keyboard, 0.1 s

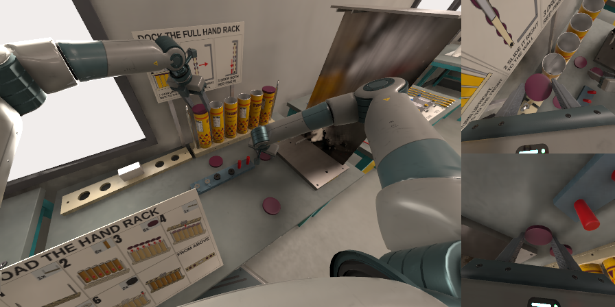R 184 605 558, 27 85 46, -86 0 50, 71. L -138 363 621, 15 90 42, 95 0 -33, 72. Base. Camera 624, 0 73 68, 100 0 0

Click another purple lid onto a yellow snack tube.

R> x11 L> r1 x12
